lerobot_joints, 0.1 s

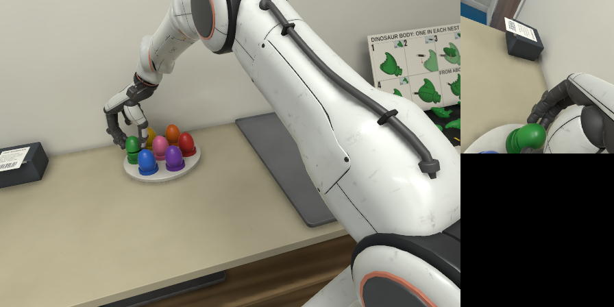R joints 6 55 60 24 48 -76, 856 21 75, 0 0 -100, 82 57 0, 36, tips 22 35 176, 34 93 178, 8 93 178, -14 61 79, -32 59 72. Torso joints 493. Base. Camera 42 215 521, 70 -47 -55, -59 -81 -6
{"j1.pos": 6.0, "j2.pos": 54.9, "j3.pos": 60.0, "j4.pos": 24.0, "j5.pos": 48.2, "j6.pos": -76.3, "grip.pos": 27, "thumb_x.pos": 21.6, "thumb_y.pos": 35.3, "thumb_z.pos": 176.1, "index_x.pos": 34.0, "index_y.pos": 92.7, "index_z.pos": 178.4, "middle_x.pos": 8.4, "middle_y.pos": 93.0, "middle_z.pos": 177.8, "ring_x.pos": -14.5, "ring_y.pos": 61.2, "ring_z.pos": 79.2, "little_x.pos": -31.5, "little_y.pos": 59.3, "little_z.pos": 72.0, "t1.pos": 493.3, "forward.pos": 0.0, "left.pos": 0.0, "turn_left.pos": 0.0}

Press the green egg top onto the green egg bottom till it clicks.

{"j1.pos": 6.0, "j2.pos": 54.9, "j3.pos": 59.9, "j4.pos": 23.8, "j5.pos": 48.3, "j6.pos": -76.1, "grip.pos": 16, "thumb_x.pos": 23.2, "thumb_y.pos": 47.6, "thumb_z.pos": 173.6, "index_x.pos": 32.8, "index_y.pos": 84.8, "index_z.pos": 176.4, "middle_x.pos": 8.2, "middle_y.pos": 88.8, "middle_z.pos": 175.6, "ring_x.pos": -14.7, "ring_y.pos": 61.5, "ring_z.pos": 78.8, "little_x.pos": -31.0, "little_y.pos": 59.2, "little_z.pos": 72.0, "t1.pos": 493.5, "forward.pos": 0.0, "left.pos": 0.0, "turn_left.pos": 0.0}
